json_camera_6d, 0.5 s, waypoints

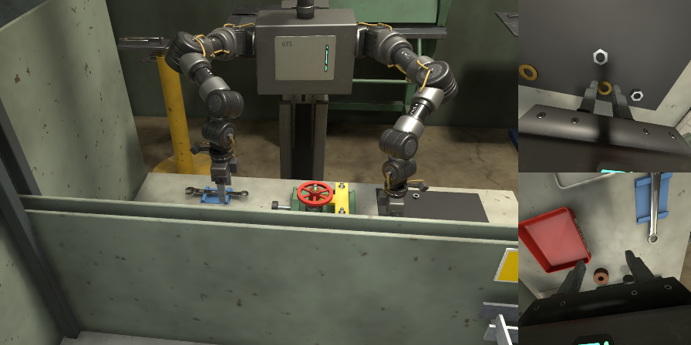R -103 53 1386, 4 80 60, 14 -60 79, 72. L 412 156 1435, 4 80 60, -13 60 -79, 26. Camera 1019, -4 -80 -60
{"right": {"position": [-0.103, 0.053, 1.386], "rotation": [-0.990, -0.049, 0.135, 0.137, -0.598, 0.790], "gripper": 0.072}, "left": {"position": [0.412, 0.156, 1.435], "rotation": [0.990, 0.046, -0.131, -0.132, 0.599, -0.790], "gripper": 0.026}}

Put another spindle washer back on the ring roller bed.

{"right": {"position": [-0.103, 0.053, 1.386], "rotation": [-0.990, -0.049, 0.135, 0.137, -0.598, 0.790], "gripper": 0.072}, "left": {"position": [0.391, 0.096, 1.385], "rotation": [0.990, 0.046, -0.130, -0.131, 0.601, -0.789], "gripper": 0.001}}
